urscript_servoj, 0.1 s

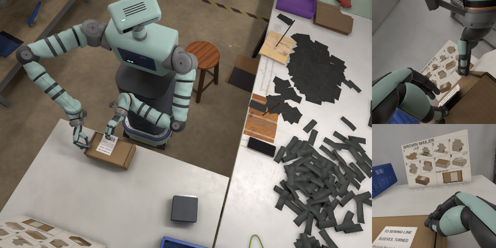R joints 93 63 -108 112 153 37 -5, 567 -88 846, 18 81 -56, 98 -21 1, 0, tips 11 42 102, 17 38 103, 3 41 103. L joints 59 23 -75 117 11 -124 127, 488 -17 853, 70 -1 -71, -71 2 -70, 24, tips 12 -20 105, 18 -57 105, 4 -57 105. Torso joints 174. Base. Camera 819 379 1992, -42 -4 -91, -30 95 10
servoj([1.6209, 1.1018, -1.8847, 1.9535, 2.6657, 0.6404, -0.0899]) # right
rq_move(255) # right
set_thumb([0.011, 0.042, 0.102]) # right
set_index([0.017, 0.038, 0.103]) # right
set_middle([0.003, 0.041, 0.103]) # right
servoj([1.0371, 0.4053, -1.3140, 2.0375, 0.1874, -2.1591, 2.2107]) # left
rq_move(178) # left
set_thumb([0.012, -0.020, 0.105]) # left
set_index([0.018, -0.057, 0.105]) # left
set_middle([0.004, -0.057, 0.105]) # left
set_torso([0.174])
set_base([0.000, 0.000, 0.0000])

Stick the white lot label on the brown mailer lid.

servoj([1.6138, 1.0973, -1.8848, 1.9480, 2.6638, 0.6372, -0.0865]) # right
set_thumb([0.017, 0.066, 0.087]) # right
set_index([0.016, 0.023, 0.094]) # right
set_middle([0.004, 0.034, 0.099]) # right
servoj([1.0454, 0.4075, -1.3056, 2.0350, 0.1939, -2.1521, 2.2035]) # left
rq_move(193) # left
set_thumb([0.013, -0.024, 0.104]) # left
set_index([0.018, -0.055, 0.105]) # left
set_middle([0.004, -0.056, 0.105]) # left
